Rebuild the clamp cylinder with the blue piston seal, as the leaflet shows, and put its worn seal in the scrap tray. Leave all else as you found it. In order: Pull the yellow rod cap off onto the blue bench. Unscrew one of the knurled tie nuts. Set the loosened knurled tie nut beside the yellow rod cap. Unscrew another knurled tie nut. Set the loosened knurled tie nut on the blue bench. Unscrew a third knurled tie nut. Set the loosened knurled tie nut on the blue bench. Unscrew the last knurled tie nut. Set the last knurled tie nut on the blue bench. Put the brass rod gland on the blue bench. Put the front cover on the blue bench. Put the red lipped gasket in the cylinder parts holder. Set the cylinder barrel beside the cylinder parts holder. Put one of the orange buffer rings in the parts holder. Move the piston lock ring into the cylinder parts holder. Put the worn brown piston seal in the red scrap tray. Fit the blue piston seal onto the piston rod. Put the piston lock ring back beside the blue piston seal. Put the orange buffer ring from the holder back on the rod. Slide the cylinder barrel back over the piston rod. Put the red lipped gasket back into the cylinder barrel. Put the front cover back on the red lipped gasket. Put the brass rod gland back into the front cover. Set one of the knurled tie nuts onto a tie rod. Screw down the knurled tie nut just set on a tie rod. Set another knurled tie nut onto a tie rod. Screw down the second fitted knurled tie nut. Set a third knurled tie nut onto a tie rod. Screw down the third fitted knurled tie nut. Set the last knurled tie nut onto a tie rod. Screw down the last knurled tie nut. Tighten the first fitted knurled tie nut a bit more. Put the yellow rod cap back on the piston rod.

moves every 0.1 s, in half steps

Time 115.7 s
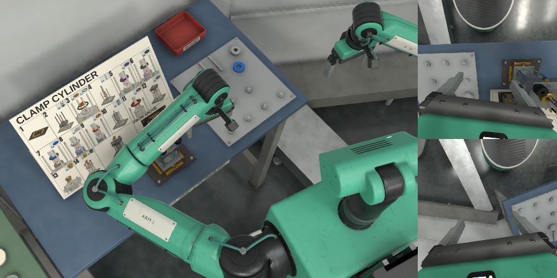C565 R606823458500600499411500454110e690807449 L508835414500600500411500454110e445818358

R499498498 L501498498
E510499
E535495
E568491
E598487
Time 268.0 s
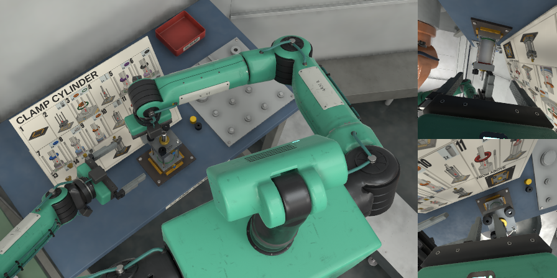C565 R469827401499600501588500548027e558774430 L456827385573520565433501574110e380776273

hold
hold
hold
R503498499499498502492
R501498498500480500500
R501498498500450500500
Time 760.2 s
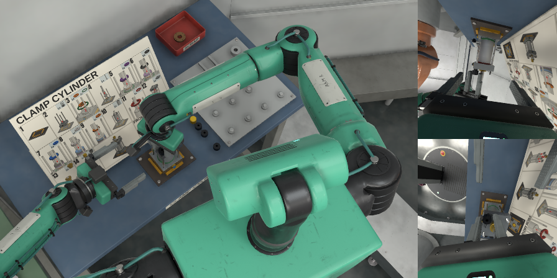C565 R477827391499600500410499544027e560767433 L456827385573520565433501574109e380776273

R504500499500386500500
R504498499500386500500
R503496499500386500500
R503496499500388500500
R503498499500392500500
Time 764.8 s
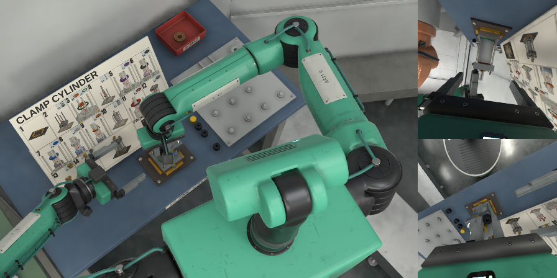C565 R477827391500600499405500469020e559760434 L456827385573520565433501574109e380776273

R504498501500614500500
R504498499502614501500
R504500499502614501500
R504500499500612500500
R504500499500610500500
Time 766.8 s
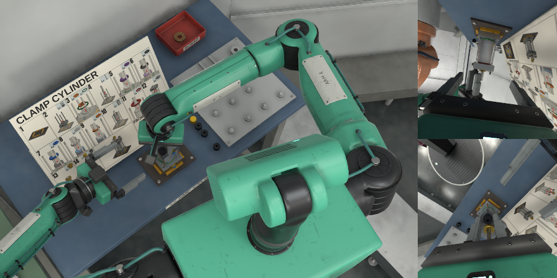C565 R477827391499600500400499493027e560762434 L456827385573520565433501574109e380776273

R503498497500388500500
R503498499500392500500
R503498499500420500500
R503498499500462500500
hold
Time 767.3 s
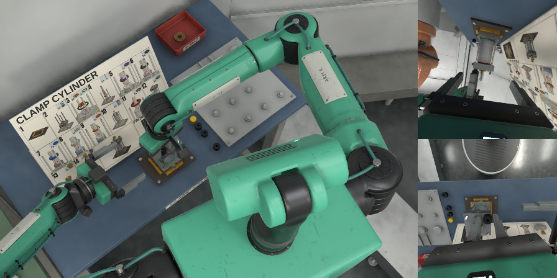C565 R478826391500600499433499425027e559757435 L456827385573520565433501574109e380776273

R503498499500500500490
hold
hold
R502498501500520500500
R504498501500550500496
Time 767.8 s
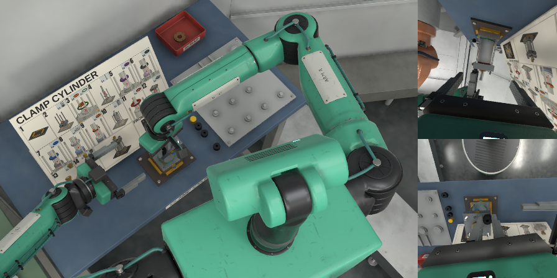C565 R478827391500600499430499429020e559757435 L456827385573520565433501574109e380776273

R504498501500580500500
R502500501500600500500
R502500501500612500500
R504498501500616500500
R504500501500614500500
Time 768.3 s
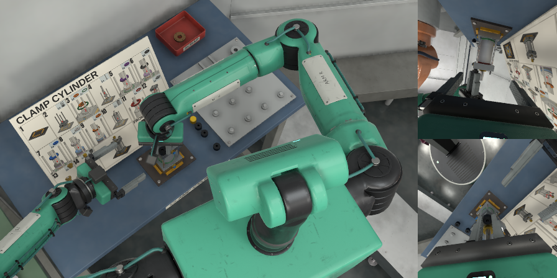C565 R477827391499600499401499510020e560763434 L456827385573520565433501574109e380776273

R504500501500614500500
R504500501500612500500
R504500501500608500515
R506500502501580498507
R504500501501538498500
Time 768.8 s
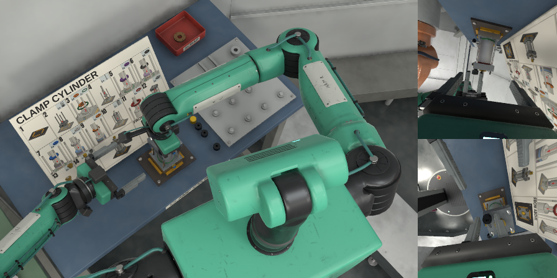C565 R477827392499600500449500586035e561769433 L456827385573521565433501574109e380776273

R503498499
hold
R503498499502480501500
R503498499501450503500
R503498499499420502500
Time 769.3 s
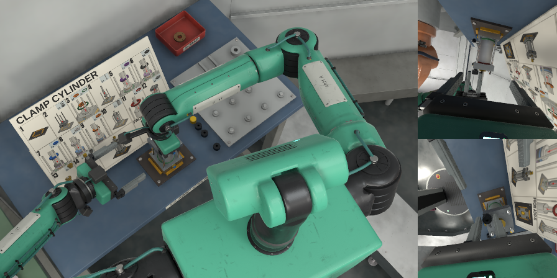C565 R477827392499600500439499579027e561768433 L456827385573520565433501574109e380776273

R503498499500400500500
R503498499501388498500
R503498499500386500500
R503498499500386500500
R503496499500386500500
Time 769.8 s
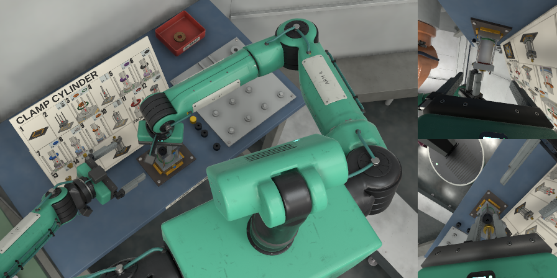C565 R477827391499600499400499493027e560761434 L456827385573520565433501574109e380776273

R503498499500388500500
R503498499500390500500
R503500499500420500500
R503498499500462500500
hold
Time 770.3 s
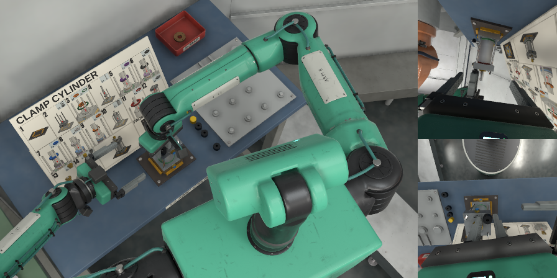C565 R477827391500600499433500426027e559757435 L456827385573520565433501574109e380776273

R503498499500500500490
hold
hold
R503498499500520500500
R502498501500550500496
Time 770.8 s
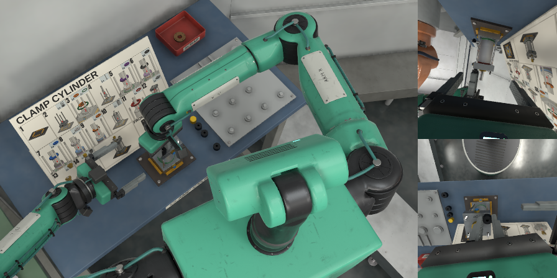C565 R477827391500600499430500429020e559757435 L456827385573520565433501574109e380776273

R502498501500580500500
R503498499502600501500
R502498501502610501500
R504498501499614502500
R504498501499616502500
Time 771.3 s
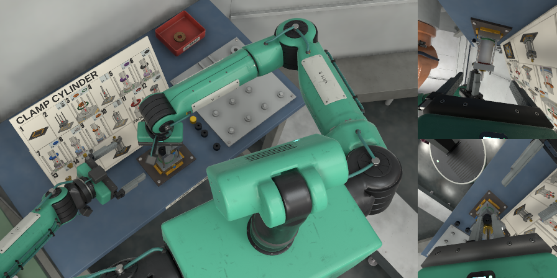C565 R477827391500600499400500510020e560762434 L456827385573520565433501574109e380776273

R504498499500616500500
R504498499500612500500e505534491
R504498501500606500500
R504498501500578500500
R502498501502538501500
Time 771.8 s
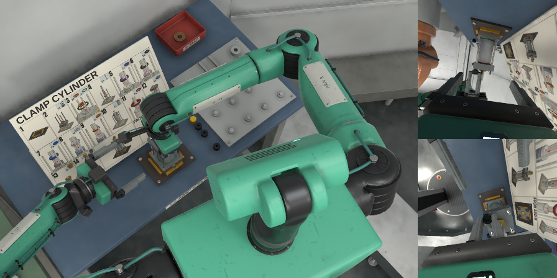C565 R477827392499600500449500586020e561770432 L456827385573520565433501574109e380776273

hold
hold
R504498501500500500515
R504498501500498500507
hold
hold
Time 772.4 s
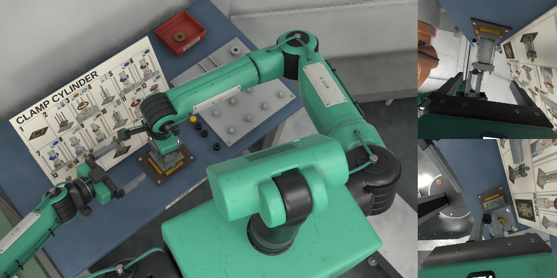C565 R477827392499600500453500588020e561770432 L456827385573520565433501574109e380776273

hold
hold
hold
R503498497500480500500
R501498496500450500500
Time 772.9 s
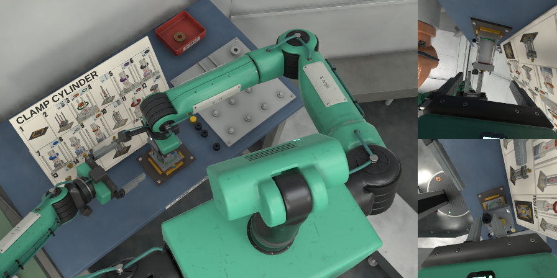C565 R477827392499600500444500583027e561770432 L456827385573520565433501574109e380776273

R503498497500422500500
R503498499500400500500
R503500499500390500500
R503498499500386500500
R504498499500386500500
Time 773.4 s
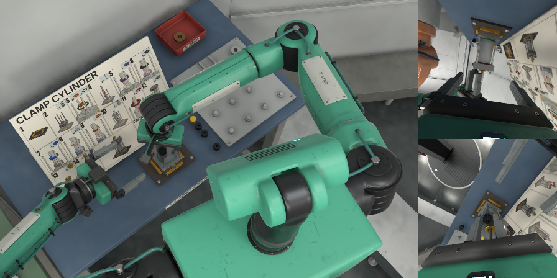C565 R477827391500600500400500504027e560763434 L456827385573520565433501574109e380776273

R504496501500384500500
R503498499500388500500
R503496499500392500500
R503498499500420500500
R503498499500462500500
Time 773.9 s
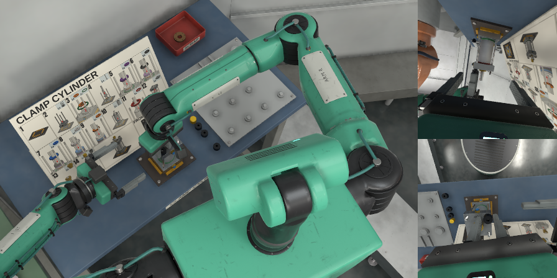C565 R478827391500600500433500426027e559757435 L456827385573520565433501574109e380776273

R503498499
R503498499500500500490
hold
hold
hold
hold
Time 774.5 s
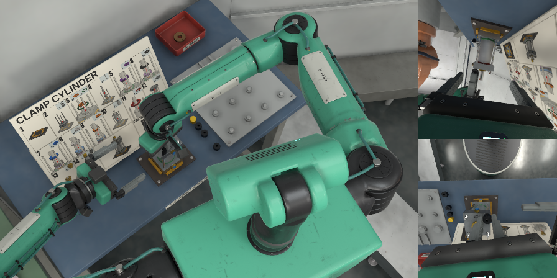C565 R477826391500600499433500425020e559757435 L456827385573520565433501574109e380776273

R504498501499520502496
R503498499499550502500
R503498499500580500500
R503496499500600500500
R504496499500610500500
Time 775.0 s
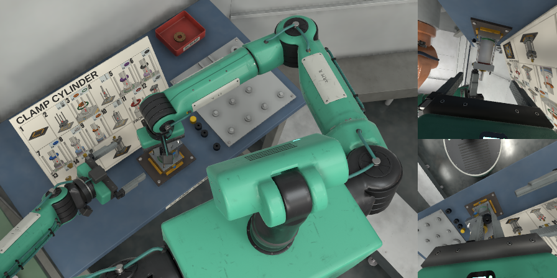C565 R477827391500600499405500468020e559760434 L456827385573520565433501574109e380776273

R504496499500614500500
R504496499500616500500
R503496499500614500500
R503496499500612500500
R503496499500608500515
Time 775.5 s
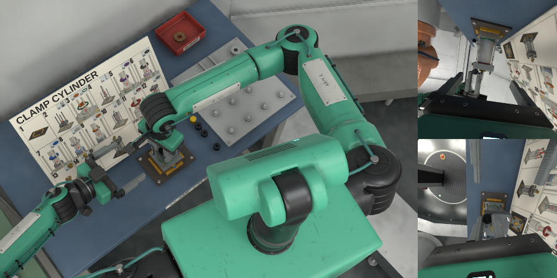C565 R477827391499600500425500566020e561767433 L456827385573520565433501574109e380776273

R503496499499580502507
R503498499502538501500
R503500499502490501500
R503500499500450500500
R503500499500420500500
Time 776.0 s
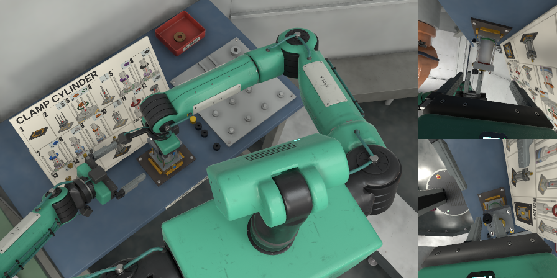C565 R477826391499600500439499579027e561768433 L456827385573520565433501574109e380776273

R503500499500400500500
R503500499500388500500
R503498499500386500500
R503498499500386500500
R503496499500386500500
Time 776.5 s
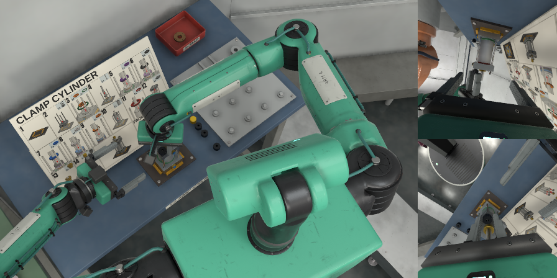C565 R477827391499600499400499494027e560761434 L456827385573520565433501574109e380776273

R503498499500388500500
R503498499500392500500
R503498499500420500500
R503498499500462500500
hold
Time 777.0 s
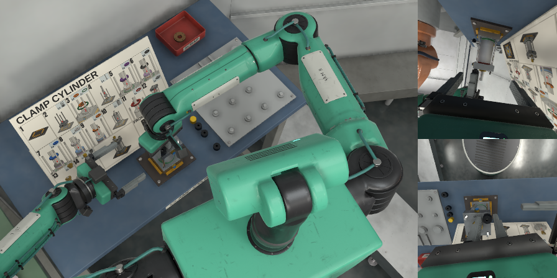C565 R477826391500600499433499425027e559757435 L456827385573520565433501574109e380776273

R503498499500500500490
R503498499
hold
R503498499500520500500
R504498499500550500496
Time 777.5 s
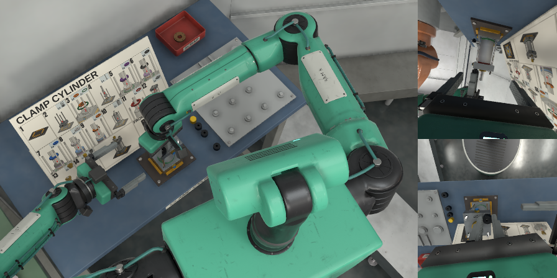C565 R477827391500600499430500429020e559757435 L456827385573520565433501574109e380776273

R503498499500580500500
R503498499500600500500
R503498499499612502500
R503498499499614502500
R502498501500614500500
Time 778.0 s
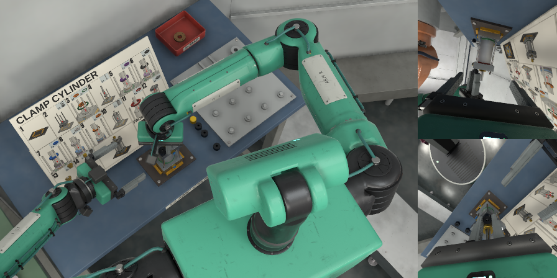C565 R477826391499600499400499510020e560762434 L456827385573520565433501574109e380776273

R503498499500616500500
R503498499500614500500
R504498499500608500500
R504498501500580500500
R503498499500478500500
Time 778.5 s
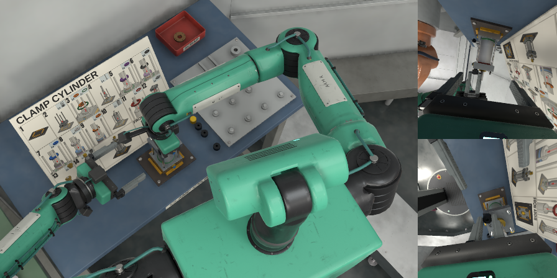C565 R477826392499600500449500586021e561769432 L456827385573520565433501574109e380776273

hold
hold
hold
hold
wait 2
R503498499500500500514
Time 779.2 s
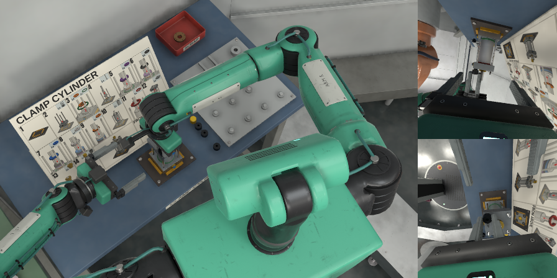C565 R477826392500600500431500573024e561767433 L456827385573520565433501574109e380776273

R503498499500500500507
hold
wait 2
R503500497
R501502496
R501502496499474502500
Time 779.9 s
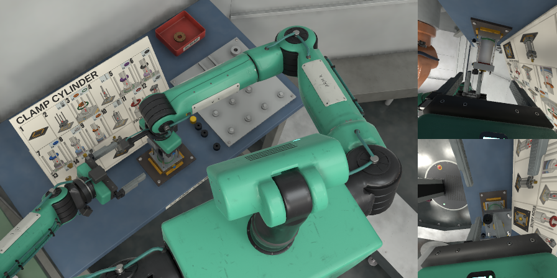C565 R477827391500600500430500572027e560767433 L456827385573520565433501574109e380776273

R503500499499432502500
R503498499500404500500
R503498499502396501500
R503500497500422500500
R503498499500464500500
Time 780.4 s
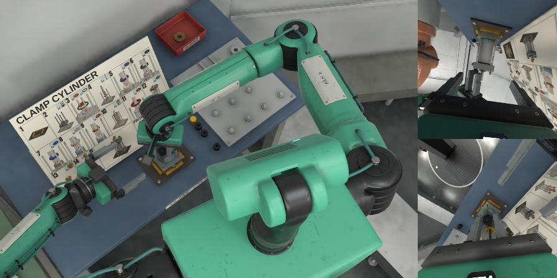C565 R477827391500600499400500506027e559762434 L456827385573520565433501574109e380776273

hold
R503498499500500500484
hold
hold
hold
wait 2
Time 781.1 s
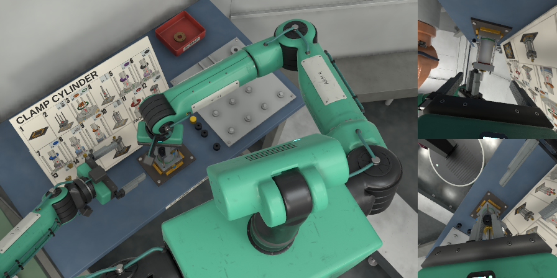C565 R477827391500600499400500505020e559762434 L456827385573520565433501574109e380776273

R504498499500506500500
R504498499500512500500
R504498499500514500500
R504498499500514500500
R503498499500514500500
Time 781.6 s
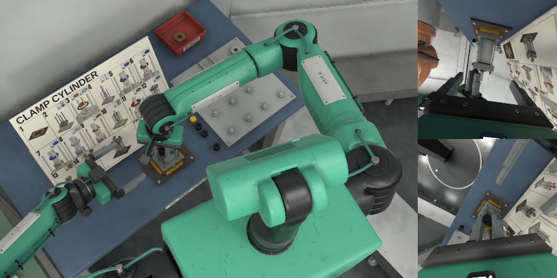C565 R477827391500600499401500515020e559763434 L456827385573520565433501574109e380776273

R503498499500514500500
R503498499500514500500
R503498499500516500500
R504498499500516500500
R504498499500514500500
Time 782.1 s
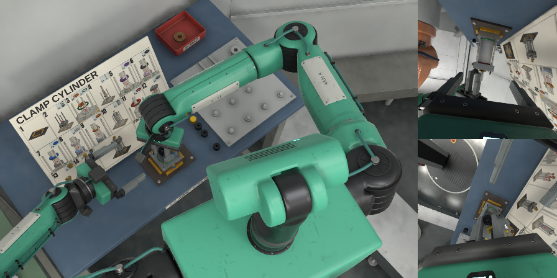C565 R477827391500600499404500529020e560764433 L456827385573520565433501574109e380776273

R504498499500514500500
R503498499500514500500
R504498501500514500500
R504498501500514500500
R504498501500514500500
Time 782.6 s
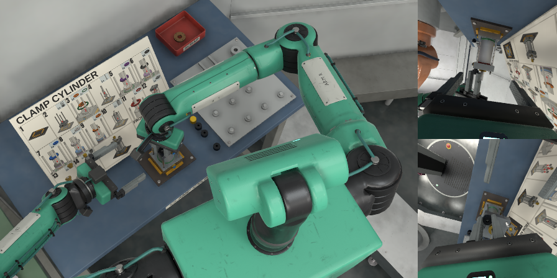C565 R477827391499600499409500540020e560765433 L456827385573520565433501574109e380776273

R502498501500516500500
R502498501500516500500
R502500501500514500500
R504500499500514500500
R504500499500514500500
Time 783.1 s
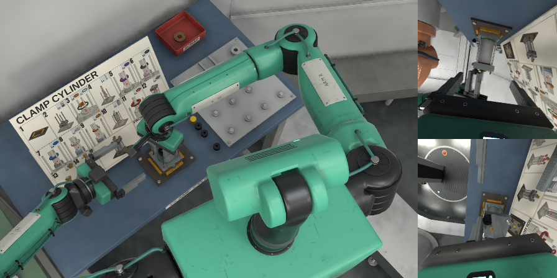C565 R477827391499600499415500552020e560766433 L456827385573520565433501574109e380776273

R504500499500514500500
R504500499500514500500
R504500499500514500500
R506500500500516500500
R506500500500516500500
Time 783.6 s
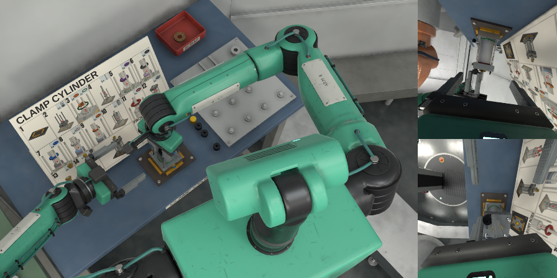C565 R477827391499600499422500563020e560766433 L456827385573520565433501574109e380776273

R504500499500514500500
R504500499500514500500
R506498500500514500500
R506498500500514500500
R504498499500514500500
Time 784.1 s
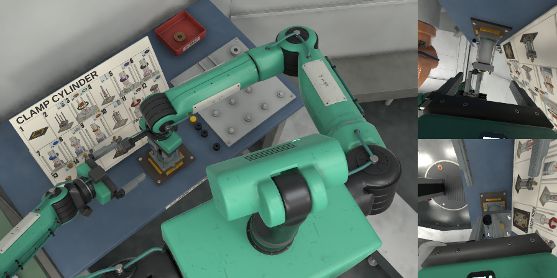C565 R477827391499600499431500572020e561767433 L456827385573520565433501574109e380776273

R505500497501516498500
R505500497501514498500
R505498497500508500500
R504498499500504500500
hold
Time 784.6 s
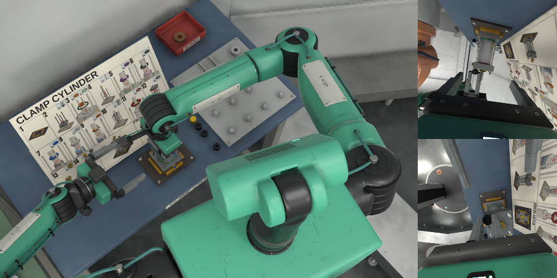C565 R477827391499600499437500578020e561768433 L456827385573520565433501574109e380776273

hold
R505498497500502500500
R505498497500506500500
R505498497500506500500
R504498499500506500500
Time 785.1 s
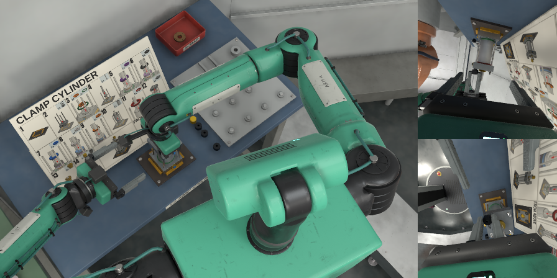C565 R477827391499600499440500580020e561768433 L456827385573520565433501574109e380776273

R504498499500508500500
R504498499500508500500
R504498499500508500500
R504498499500506500500
R504498499500506500500
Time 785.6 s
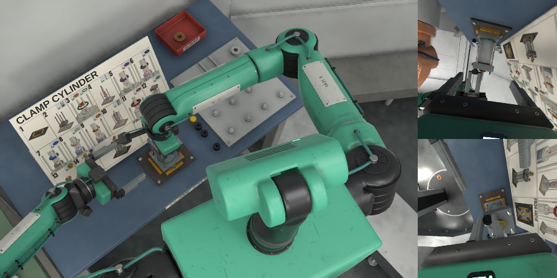C565 R477827391499600499445500584020e561769432 L456827385573520565433501574109e380776273

R504498499500508500500
R504498499500508500500
R504498499500508500500
hold
hold
